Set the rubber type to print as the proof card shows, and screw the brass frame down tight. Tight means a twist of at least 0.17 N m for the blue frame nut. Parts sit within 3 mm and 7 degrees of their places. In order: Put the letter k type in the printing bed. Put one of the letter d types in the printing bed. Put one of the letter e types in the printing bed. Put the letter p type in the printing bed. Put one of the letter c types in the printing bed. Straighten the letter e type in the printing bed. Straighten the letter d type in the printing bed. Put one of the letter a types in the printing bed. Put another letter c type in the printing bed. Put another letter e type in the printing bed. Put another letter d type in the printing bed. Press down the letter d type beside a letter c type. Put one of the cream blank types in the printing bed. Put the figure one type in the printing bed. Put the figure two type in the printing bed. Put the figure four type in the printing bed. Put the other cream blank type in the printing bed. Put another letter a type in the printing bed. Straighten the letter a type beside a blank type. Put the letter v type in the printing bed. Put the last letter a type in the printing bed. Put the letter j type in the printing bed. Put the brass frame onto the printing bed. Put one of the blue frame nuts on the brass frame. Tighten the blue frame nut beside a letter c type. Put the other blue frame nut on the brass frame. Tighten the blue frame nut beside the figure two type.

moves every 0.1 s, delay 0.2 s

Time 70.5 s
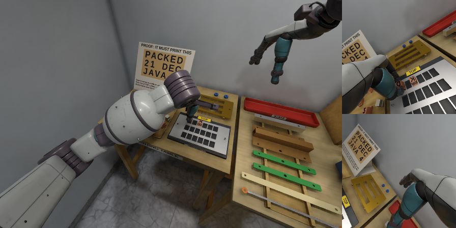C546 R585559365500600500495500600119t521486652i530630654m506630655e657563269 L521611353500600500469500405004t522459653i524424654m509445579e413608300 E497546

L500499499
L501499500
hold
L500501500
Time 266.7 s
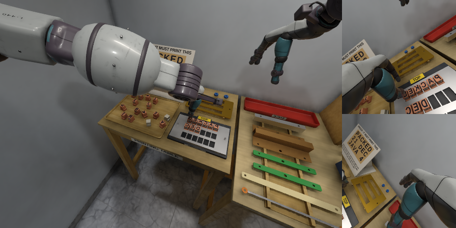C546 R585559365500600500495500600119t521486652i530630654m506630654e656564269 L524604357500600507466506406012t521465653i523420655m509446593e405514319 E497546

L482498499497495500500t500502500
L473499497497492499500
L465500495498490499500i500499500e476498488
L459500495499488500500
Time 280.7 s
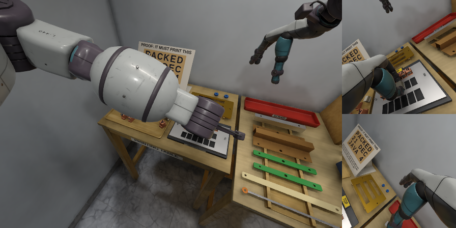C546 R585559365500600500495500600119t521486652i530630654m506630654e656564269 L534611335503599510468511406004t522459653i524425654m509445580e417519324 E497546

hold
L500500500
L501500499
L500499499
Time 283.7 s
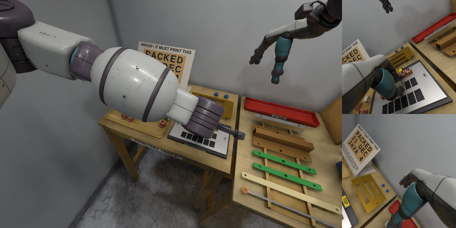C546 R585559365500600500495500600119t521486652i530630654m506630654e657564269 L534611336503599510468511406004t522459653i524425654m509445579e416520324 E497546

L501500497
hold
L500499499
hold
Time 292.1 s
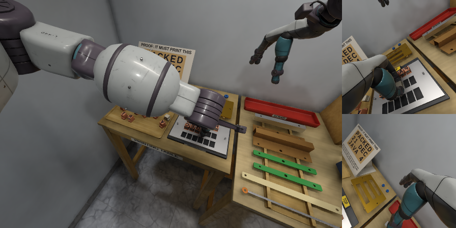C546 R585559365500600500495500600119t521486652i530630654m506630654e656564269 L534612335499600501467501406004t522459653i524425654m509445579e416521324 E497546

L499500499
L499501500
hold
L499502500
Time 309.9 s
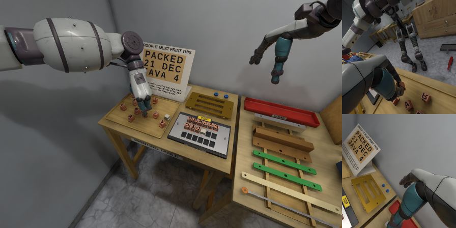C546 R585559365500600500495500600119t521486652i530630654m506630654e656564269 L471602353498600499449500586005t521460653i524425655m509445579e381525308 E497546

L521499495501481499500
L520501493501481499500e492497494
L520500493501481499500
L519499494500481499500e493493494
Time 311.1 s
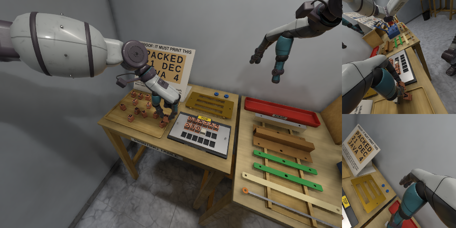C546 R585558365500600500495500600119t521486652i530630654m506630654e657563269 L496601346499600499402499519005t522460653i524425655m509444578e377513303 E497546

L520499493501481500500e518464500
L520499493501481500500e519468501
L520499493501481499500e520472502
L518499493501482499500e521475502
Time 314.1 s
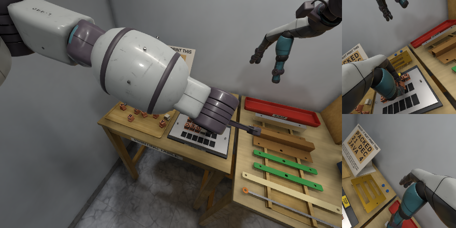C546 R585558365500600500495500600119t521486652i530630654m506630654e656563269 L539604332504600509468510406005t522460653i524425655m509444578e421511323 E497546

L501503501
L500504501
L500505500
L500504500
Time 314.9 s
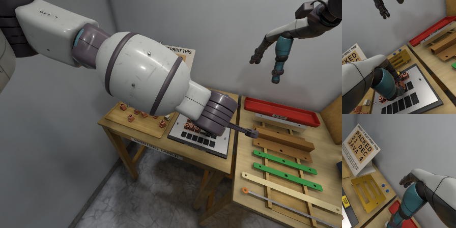C546 R585558365500600500495500600119t521486652i530630654m506630654e657563269 L539607333502600509466509406005t522460653i524425655m509444578e423512324 E497546

L500504500
L500503500
L500502500
L500502500
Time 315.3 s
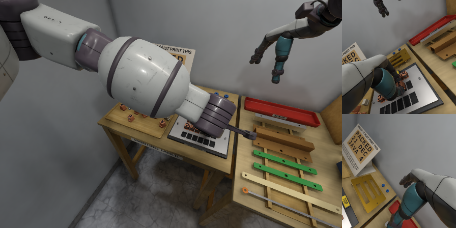C546 R585558365500600500495500600119t521486652i530630654m506630654e657563269 L539609333502600509466509406005t522460653i524425655m509444578e423513324 E497546

L500502499
hold
L499502499
hold
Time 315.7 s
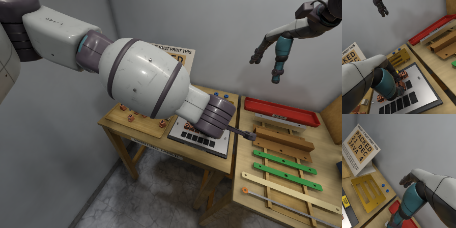C546 R585558365500600500495500600119t521486652i530630654m506630654e657563269 L539609333502600509466509406005t522459653i524425655m509444578e423514324 E497546

L500501500
L500502501499500501500
L500502501498500501500
L500501501498500501500e502496500
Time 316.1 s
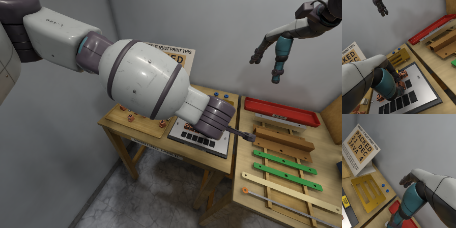C546 R585558365500600500495500600119t521486652i530630654m506630654e657563269 L539610333502600509466509406005t522459653i524425655m509444578e423514324 E497546

Re500500500 L500501501
Le501499500
hold
R500501501500500500500 L500501501500500500500
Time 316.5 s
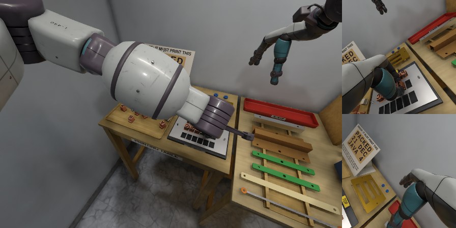C546 R586559365500600500495500600119t521486652i530630654m506630654e657563269 L539612334500600507466507406005t522460653i524425655m509444578e424515325 E497546

hold
hold
hold
hold
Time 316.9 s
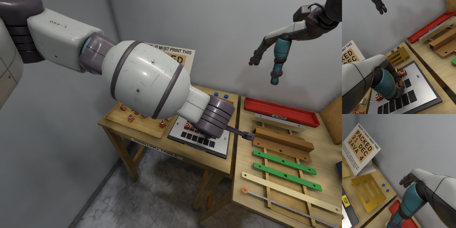C546 R585560365500600500495500600119t521486652i530630654m506630654e657564269 L539612333500600506466506406005t522459653i524425655m509444578e424515325 E497546

hold
L500498501
L500496501t500491498i502510497
Lt500497499i501503499
Lt500500499i500499500
Lt500501500
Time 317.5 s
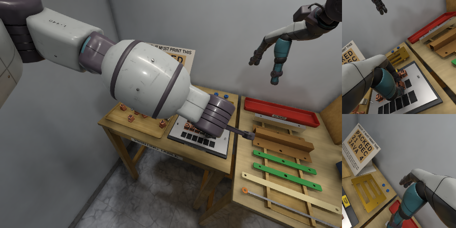C546 R585560365500600500495500600119t521486652i530630654m506630654e657564269 L539611333500600506466506406005t522460653i524425655m509444578e424515324 E497546

Li499499500
Lt500501500
Lt500502500i499498500
Li500498500
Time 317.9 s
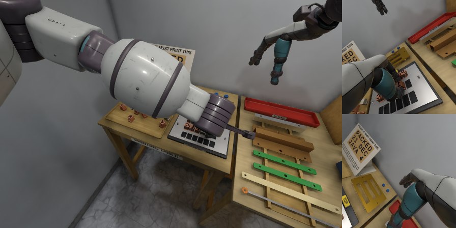C546 R585560365500600500495500600119t521486652i530630654m506630654e657564269 L539611334500600506466506406008t522462653i524423655m509444578e424514324 E497546

Lm500500502
Li500499500
Lm500501505
hold
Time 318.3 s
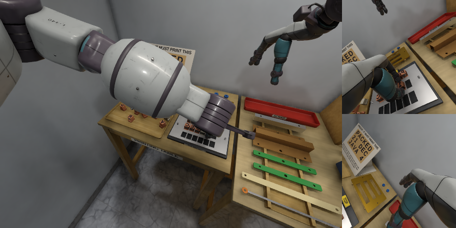C546 R585560365500600500495500600119t521486652i530630654m506630654e657564269 L539611334500600506466506406011t522463653i523421655m509444579e424514324 E497546

hold
L500499500m500500503
L500497500
L500495500m500500503
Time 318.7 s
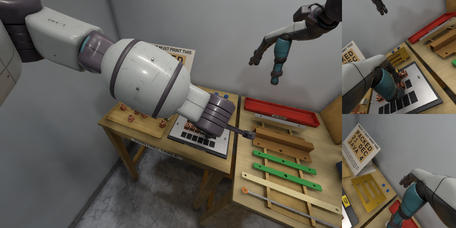C546 R585560365500600500495500600119t521486652i530630654m506630654e657564269 L539611334500600506466506406011t522463653i523420655m509445583e424514324 E497546

L500494500t500501500m500500503
L500492500498500500500
L500490500497500500500m500500503
L500487501497501500500
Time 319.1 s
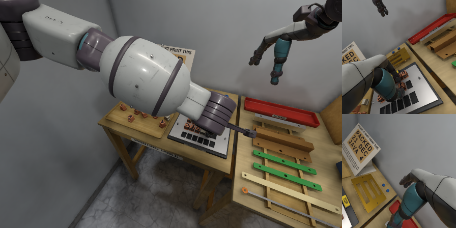C546 R585560365500600500495500600119t521486652i530630654m506630654e657564269 L539609334500600506466506406011t522464653i523420655m509445587e423513324 E497546

L499485502497503500500t500502500i500498500m500500503
L497488503497506500500i500497500
L495493504498509500500m499500502
L493497504499512500500m499501502e481494493
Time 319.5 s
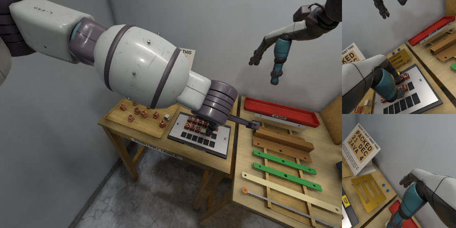C546 R585560365500600500495500600119t521486652i530630654m506630654e657564269 L539604334500600502464502407012t522465653i523420655m509445590e421510323 E497546

L490499505499515500500
L489500505499517500500
L488499507500518500500
R500500500 L487500506500519500500e476498491
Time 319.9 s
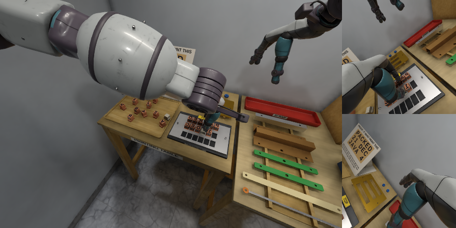C546 R585559364500600500495500600119t521486652i530630654m506630654e656563269 L536601335500600500449500414014t521466653i523417655m508446593e413507320 E497546

L488500506499519499500
L488500506499519499500e480493490
L487502507499519500500
L487500507500519500500
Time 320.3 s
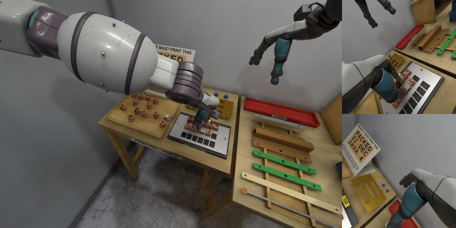C546 R585560365500600500495500600119t521486652i530630654m506630654e657564269 L531602338500600500427500431014t522466653i523417655m508446593e403508317 E497546

L487499506499519500500
L488500505499519499500
L489500506499519499500
L488501506500519500500
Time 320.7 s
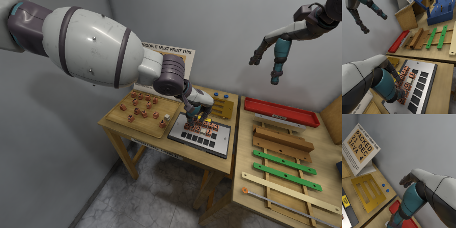C546 R585560365500600500495500600119t521486652i530630654m506630654e657564269 L525602340499600500411499454014t522466653i523417655m508446593e397504313 E497546

L488500506500519500500
L488501505499519500500
L488501506499519500500e488533501
L488501506499520500500
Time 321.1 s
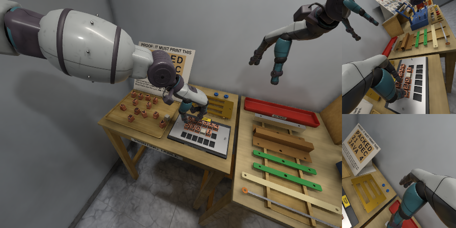C546 R585560365500600500495500600119t521486652i530630654m506630654e657564269 L521602343500600501402500481014t522466653i523417655m508446593e391509311 E497546

L488501506499520500500
L489501505500519501500e499523503
L488501505500519501500
L489500506500519501500e504515504
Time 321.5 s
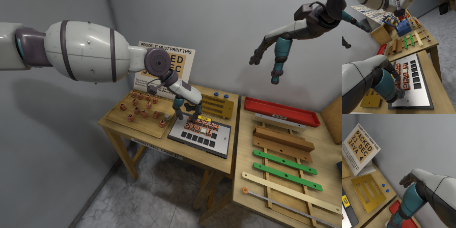C546 R585559365500600500495500600119t521486652i530630654m506630654e657563269 L516602345501600500400501510014t521466653i523417655m508446593e387522312 E497546

L488500507499519500500
L489500506499519501500e508510505
L488500506500519501500
L489500506500520501500
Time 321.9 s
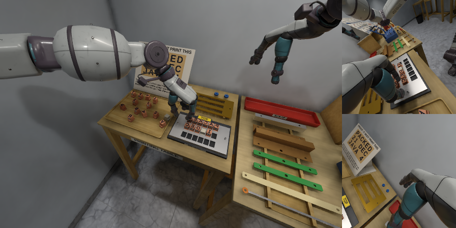C546 R585559365500600500495500600119t521486652i530630654m506630654e657563269 L511602348501600500407501537014t521466653i523417655m508446593e388530313 E497546

L489501506500520501500e512506507
L489501506500519501500
L488500506500519502500
L489500506500519502500e514501507
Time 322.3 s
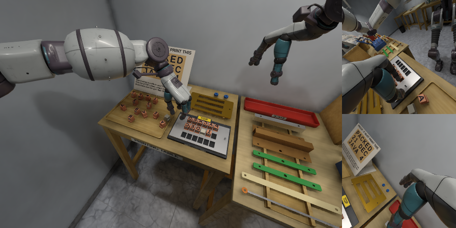C546 R585560365500600500495500600119t521486652i530630654m506630654e657564269 L506602350501600500421501562014t522466653i523417655m508446593e391534315 E497546

L489500506500519501500
L488500506500519501500
L488500505500519502500e514497506
L488500506500519502500
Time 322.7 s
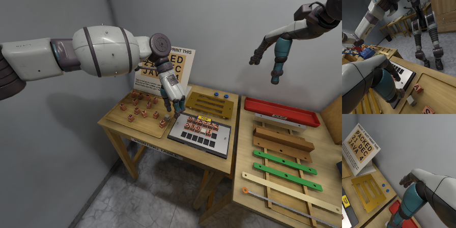C546 R585559365500600500495500600119t521486652i530630654m506630654e657563269 L500602353502600500444501583014t522466653i523417655m508446593e397536318 E497546

L489500506500519502500
L489501506501519501500e513498506
L488500506501520501500
L488499506500520502500
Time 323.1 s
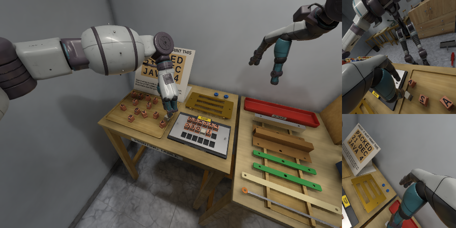C546 R585560365500600500495500600119t521486652i530630654m506630654e657564269 L496602355501600499466501594014t522466653i523417655m508446593e401536320 E497546

L489499506500519502500e513495505
L489500507501519501500
L488501507501519501500e509493503
L488501506501519502500e511483503
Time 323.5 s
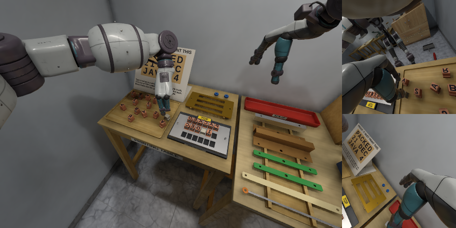C546 R585559365500600500495500600119t521486652i530630654m506630654e657563269 L491601357501600499494501600014t522466653i523417655m508446593e405535321 E497546

L489500506501519502500e510479502
L489500506501518501500e510479502
L490503505500516501500e508482501
L492506504500513501500
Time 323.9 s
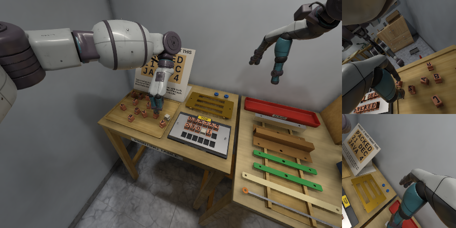C546 R585559365500600500495500600119t521486652i530630654m506630654e657563269 L486602360501600500522500597014t522466653i523417655m508446593e409529322 E497546

L494511502500511501500e504499501
L496509503501507500500
L498508502501504500500
L498507500
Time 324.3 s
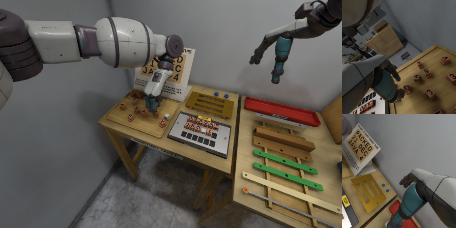C546 R585559365500600500495500600119t521486652i530630654m506630654e656563269 L482604362500600499542500591014t522466653i523417655m508446593e411525323 E497546

L499504500
hold
hold
hold
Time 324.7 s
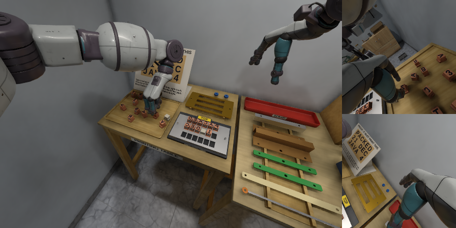C546 R585559365500600500495500600119t521486652i530630654m506630654e657564269 L481607362501600500545500589014t522466653i523417655m508446593e411527323 E497546

L500501500
L500503501
L500506501
L500507500
L499508500
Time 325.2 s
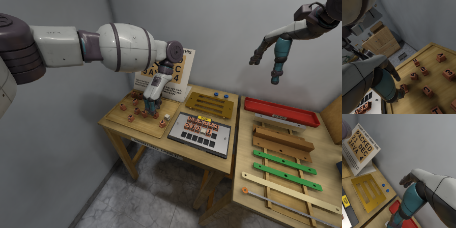C546 R585559365500600500495500600119t521486652i530630654m506630654e657564269 L481608362500600500545500589014t522466653i523417655m508446593e411527323 E497546

L499508500e502501501
L500508500
L501507500
L501506500
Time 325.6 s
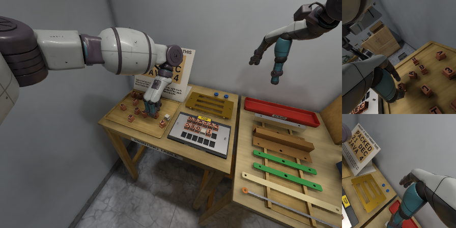C546 R585559365500600500495500600119t521486652i530630654m506630654e657564269 L481612362500600500545500589014t522466653i523417655m508446593e412529323 E497546

L500504500
L500503500
hold
L500501500
